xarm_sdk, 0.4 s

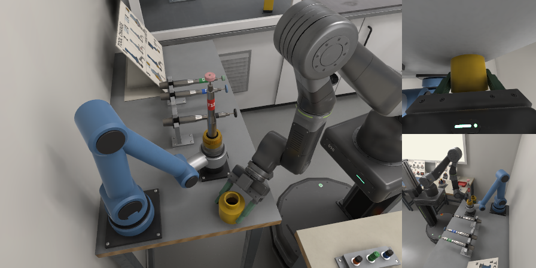R 565 -14 33, 77 29 -57, -36 93 0, 73. Camera 728 299 758, -20 -64 -75, -93 36 -6
arm.set_servo_cartesian([565.4, -13.6, 33.5, 179.9, 55.1, -159.0])
arm.set_gripper_position(564)

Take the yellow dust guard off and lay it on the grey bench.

arm.set_servo_cartesian([565.8, -13.0, 32.7, 179.9, 55.0, -159.1])
arm.set_gripper_position(736)
